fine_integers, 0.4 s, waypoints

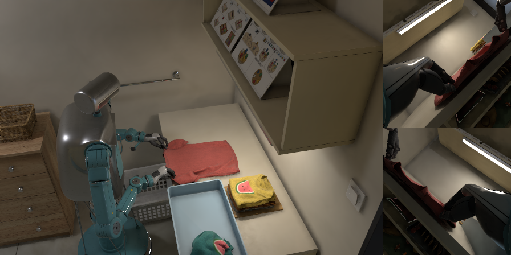R 408 -66 31, 68 25 -69, 65 23 72, 0, tips 15 38 125, 20 50 125, 4 47 125. L 406 184 33, 67 -24 -70, -65 24 -72, 0, tips 16 -35 126, 24 -48 125, 4 -49 126. Base. Camera 289 -1435 1378, 14 79 -60, 98 -19 -3
40771,-6563,3135,14602,20782,8875,0,1473,3755,12549,1953,4969,12536,417,4684,12529,40601,18372,3333,-14574,20828,-8793,0,1552,-3549,12566,2360,-4803,12498,386,-4928,12581,0,0,0

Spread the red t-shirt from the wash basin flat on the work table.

39329,-6634,2609,14603,20784,8868,0,1701,5891,11725,1939,3593,11954,473,4105,12218,39136,18458,2514,-14581,20833,-8789,0,1718,-5757,11763,1990,-3714,12069,490,-4303,12210,2,0,0
